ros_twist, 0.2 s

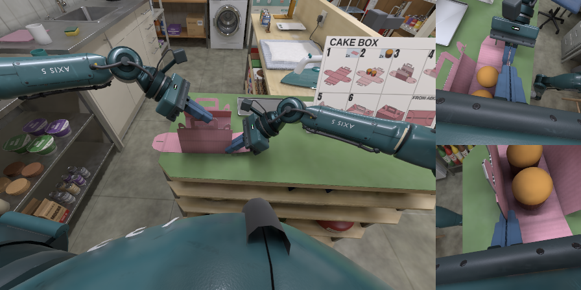R 455 49 908, -13 69 -71, 98 18 0, 1. L 447 115 1029, 13 -76 -64, -98 -17 0, 0. Base. Head 12 49. Camera 105 15 1330, 64 13 -76, 20 -98 0

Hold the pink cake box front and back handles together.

right_twist: {linear: {x: 0.000, y: 0.000, z: 0.000}, angular: {x: 0.00, y: 0.00, z: 0.00}}
right_gripper: {position: 0.000}
left_twist: {linear: {x: 0.039, y: 0.009, z: -0.006}, angular: {x: 0.00, y: 0.00, z: 0.00}}
left_gripper: {position: 0.000}
cmd_vel: {linear: {x: 0.000, y: 0.000}, angular: {z: 0.00}}
head: {pan: 0.00, tilt: 0.00}
